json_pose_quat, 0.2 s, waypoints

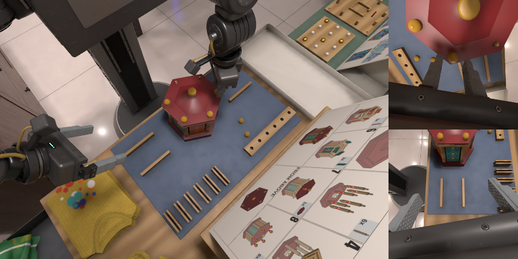R 426 -250 268, 0 67 -74, 97 17 15, 109. L 462 81 191, -1 -2 -100, -87 50 0, 32. Base. Camera 666 -185 703, -28 23 -93, 67 74 -1
{"right": {"position": [0.426, -0.250, 0.268], "rotation": [0.224, -0.581, -0.730, -0.281], "gripper": 0.109}, "left": {"position": [0.462, 0.081, 0.191], "rotation": [0.010, 0.501, -0.865, 0.007], "gripper": 0.032}, "base": [0.000, 0.000, 0.000]}

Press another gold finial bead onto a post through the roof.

{"left": {"position": [0.467, 0.082, 0.209], "rotation": [0.010, 0.529, -0.848, 0.008]}}
